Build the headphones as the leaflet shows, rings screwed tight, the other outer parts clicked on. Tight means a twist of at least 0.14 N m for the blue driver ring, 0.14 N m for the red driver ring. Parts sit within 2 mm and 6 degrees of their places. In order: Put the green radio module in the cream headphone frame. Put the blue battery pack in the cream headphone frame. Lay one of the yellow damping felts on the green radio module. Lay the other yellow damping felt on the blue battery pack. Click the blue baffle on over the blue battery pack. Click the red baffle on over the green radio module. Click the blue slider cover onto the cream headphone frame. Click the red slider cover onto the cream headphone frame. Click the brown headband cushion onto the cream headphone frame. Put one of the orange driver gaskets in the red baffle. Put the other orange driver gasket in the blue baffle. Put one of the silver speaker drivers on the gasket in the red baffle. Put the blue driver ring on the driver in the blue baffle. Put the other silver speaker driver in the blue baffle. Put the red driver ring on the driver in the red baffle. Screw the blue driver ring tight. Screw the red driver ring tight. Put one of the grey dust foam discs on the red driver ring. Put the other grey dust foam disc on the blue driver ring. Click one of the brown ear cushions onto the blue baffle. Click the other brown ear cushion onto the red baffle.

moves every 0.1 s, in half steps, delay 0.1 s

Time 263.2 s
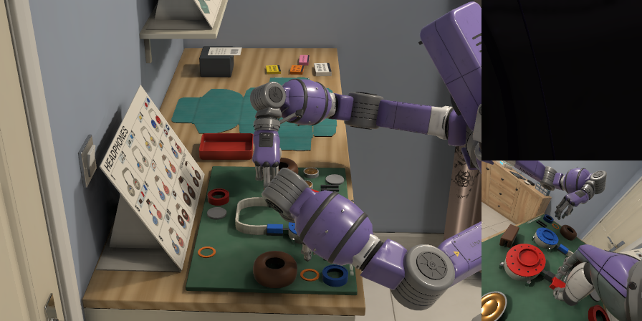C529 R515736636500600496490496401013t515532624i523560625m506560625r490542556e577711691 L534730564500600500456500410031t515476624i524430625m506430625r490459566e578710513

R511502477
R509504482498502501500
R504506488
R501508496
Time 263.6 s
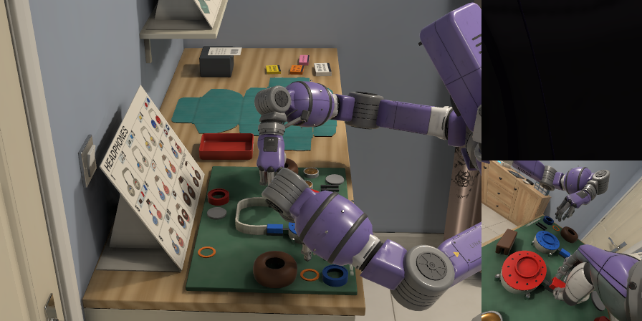C529 R517736632500600496489496401013t515532624i523560625m506560625r490542556e578711692 L534730564500600500456500410031t515476624i524430625m506430625r490459566e578710513

hold
R500502500
hold
hold
R503502501
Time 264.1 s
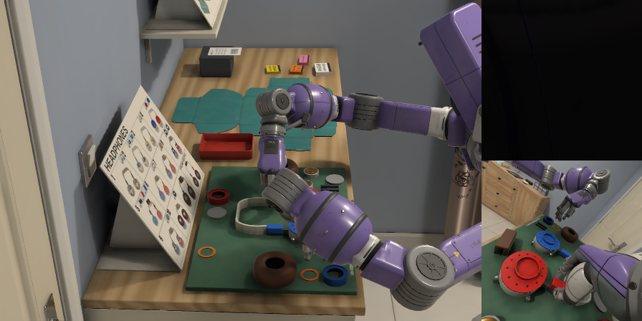C529 R517737631500600495489495401013t515532624i523560625m506560625r490542556e578712692 L534730564500600500456500410031t515476624i524430625m506430625r490459566e578710513

R504504501502502499500
hold
hold
hold
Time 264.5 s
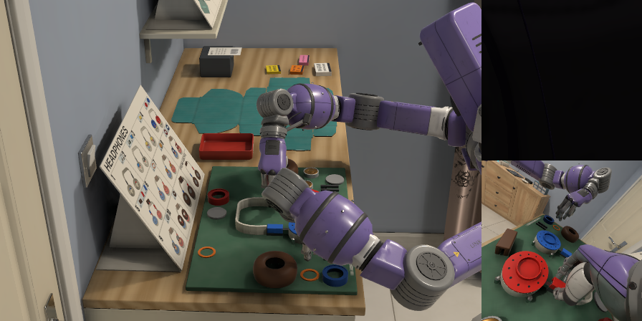C529 R518738631500600496488496401013t515532624i523560625m506560625r490542556e578712692 L534730564500600500456500410031t515476624i524430625m506430625r490459566e578710513

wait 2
R500502500
R500504500
R500506500
R500508500
